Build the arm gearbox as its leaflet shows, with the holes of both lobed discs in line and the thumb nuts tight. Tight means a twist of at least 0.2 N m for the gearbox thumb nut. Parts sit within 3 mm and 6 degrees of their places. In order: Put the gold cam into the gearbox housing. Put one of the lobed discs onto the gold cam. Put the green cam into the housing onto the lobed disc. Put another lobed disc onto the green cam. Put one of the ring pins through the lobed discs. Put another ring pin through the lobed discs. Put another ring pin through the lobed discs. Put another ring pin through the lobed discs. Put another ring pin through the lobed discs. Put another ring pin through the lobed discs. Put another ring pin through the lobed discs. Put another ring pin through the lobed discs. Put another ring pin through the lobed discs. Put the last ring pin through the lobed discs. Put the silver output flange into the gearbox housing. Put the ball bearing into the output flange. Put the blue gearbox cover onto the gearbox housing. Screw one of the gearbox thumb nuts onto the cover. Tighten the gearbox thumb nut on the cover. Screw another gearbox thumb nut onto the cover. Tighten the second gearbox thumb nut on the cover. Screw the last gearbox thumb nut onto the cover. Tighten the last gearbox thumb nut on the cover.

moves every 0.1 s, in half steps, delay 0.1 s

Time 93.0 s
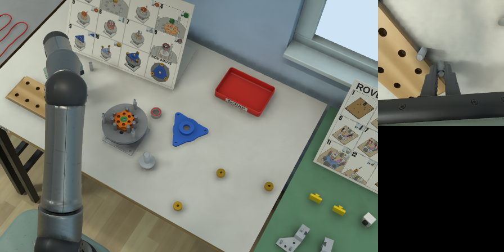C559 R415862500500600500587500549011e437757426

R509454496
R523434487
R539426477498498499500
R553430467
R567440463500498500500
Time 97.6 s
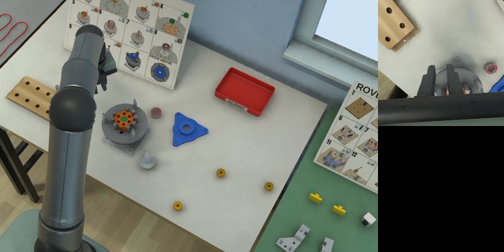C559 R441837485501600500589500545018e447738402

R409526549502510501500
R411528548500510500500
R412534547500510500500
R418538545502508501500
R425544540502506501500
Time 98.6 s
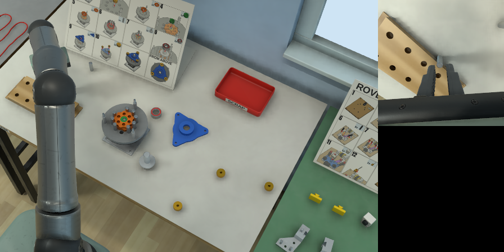C559 R405855504500600500594500534018e431756426

hold
hold
R500512500500500500508
R499522497
R499526497
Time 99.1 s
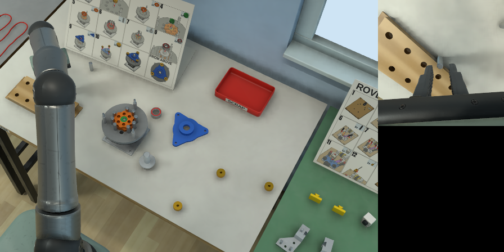C559 R405856503500600500594500534026e431756426

R498524499
R499524502
R500520500
R500510500
hold
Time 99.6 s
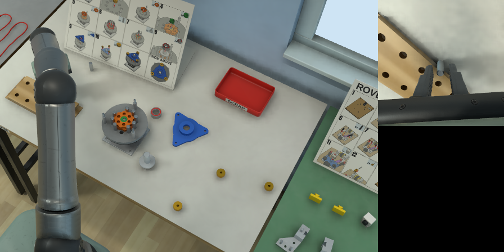C559 R405862503500600500594500534026e430759428

R500500500
hold
R500500500500500500474
hold
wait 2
R500496500
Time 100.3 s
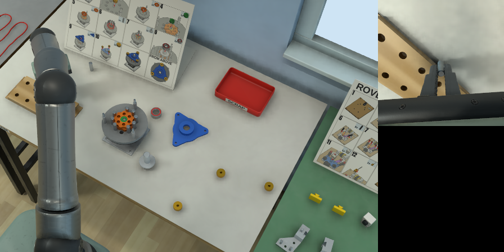C559 R405862503500600500594500534011e430759429

R501480498500502500500
R505462496500506500500
R521442486500520500500
R542430477500536500500
R562430465499550502500
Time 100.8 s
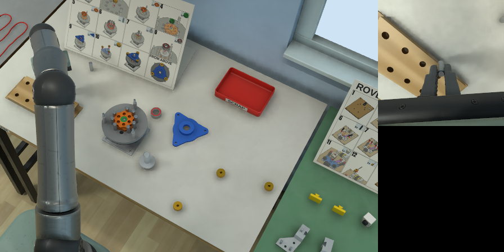C559 R407855502500600501596500527011e431755425

R577442457497560501500
R584452452498566499500
R588460449498568499500
R590466448500568500500
R592472449500568500500
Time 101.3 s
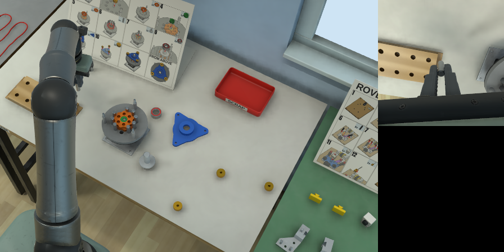C559 R428839490500600500595500470011e436741409

R591476446500566500500
R591480446498560499500
R585490450498550499500
R572502457500540500500
R545518474500522500500
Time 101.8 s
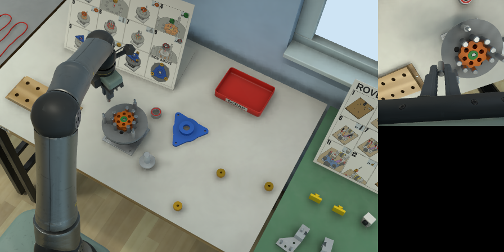C559 R453833476500600500562500422011e440734396

R519526490
R505520498
hold
hold
hold
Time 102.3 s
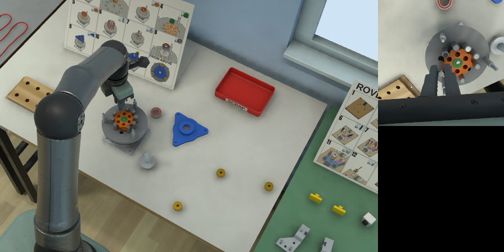C559 R459838472500600500554500416011e441734396

hold
R500506500
R500512500
R500516500
R500516500
R500520500
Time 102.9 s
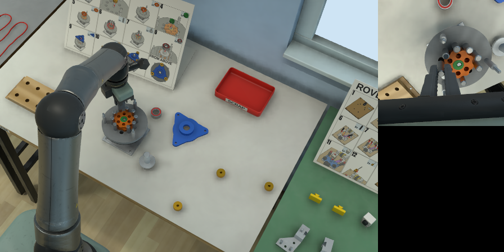C559 R459840472500600500555500416011e441734397

R500522500
R500524500
R500522500
R498514499
hold
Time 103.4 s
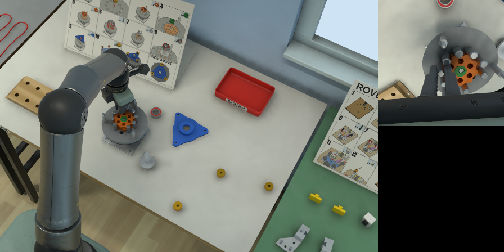C559 R459846472500600500555500416011e442736399

R500502500
hold
R500502500500500500510
R500502500500500500507
hold
hold
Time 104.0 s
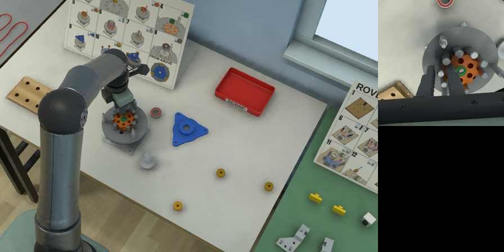C559 R459846472500600500555500416018e442736400

R500496500
R500484500
R497474505
R487472525
R474480550
